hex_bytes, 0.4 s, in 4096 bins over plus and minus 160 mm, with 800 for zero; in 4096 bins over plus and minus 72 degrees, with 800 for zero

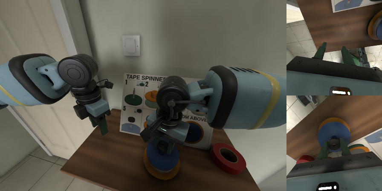R 69 317 200, 0 100 0, -84 0 54, 35. L -158 272 243, 0 100 0, 80 0 -60, 49. Base. Head 13 30. Camera 415, 0 50 87, 100 0 0

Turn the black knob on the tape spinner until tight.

8018018008047F7C55BBD8008008008008008008D6800800800800800
